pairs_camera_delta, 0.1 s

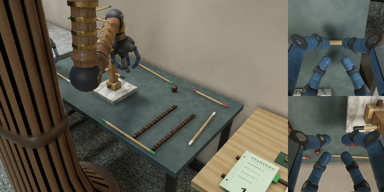R -85 -156 1404, 17 70 69, -3 -70 71, 36, tips 0 -28 179, 28 0 179, 0 28 179, -28 0 179. L -648 -230 1818, 0 83 56, -100 1 -2, 40, tips 0 30 179, 30 0 179, 0 -30 179, -30 0 179. Camera 1657, 1 -83 -56

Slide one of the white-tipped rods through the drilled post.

R: position x=+17 y=+19 z=-27 rotation rx=-1.1 ry=-0.3 rz=+0.4 grip=+1 index index_x=+1 index_y=+0 index_z=+0 middle middle_x=+0 middle_y=+0 middle_z=+0 ring ring_x=-1 ring_y=+0 ring_z=+0 | L: position x=+0 y=+0 z=+0 thumb thumb_x=+0 thumb_y=+0 thumb_z=+0 index index_x=+0 index_y=+0 index_z=+0 middle middle_x=+0 middle_y=-1 middle_z=+0 ring ring_x=+0 ring_y=+0 ring_z=+0
